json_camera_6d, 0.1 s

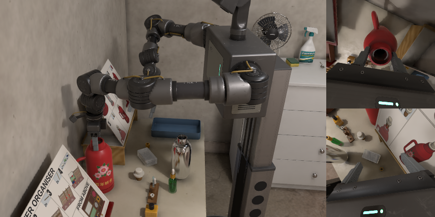R -113 20 1734, -27 96 -3, -89 -24 39, 110. L -278 145 1477, -2 87 50, -4 -50 87, 60. Base. Camera 1955, 1 -87 -50
{"right": {"position": [-0.113, 0.020, 1.734], "rotation": [-0.371, -0.134, -0.919, -0.887, -0.241, 0.393], "gripper": 0.110}, "left": {"position": [-0.278, 0.145, 1.477], "rotation": [-0.999, 0.002, -0.043, -0.039, -0.500, 0.865], "gripper": 0.060}, "base": [0.000, 0.000, 0.000]}

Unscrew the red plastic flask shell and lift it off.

{"right": {"position": [-0.114, 0.021, 1.734], "rotation": [-0.372, -0.134, -0.919, -0.887, -0.240, 0.394], "gripper": 0.110}, "left": {"position": [-0.278, 0.151, 1.481], "rotation": [-0.963, 0.125, -0.240, -0.271, -0.488, 0.830], "gripper": 0.050}, "base": [0.000, 0.000, 0.000]}
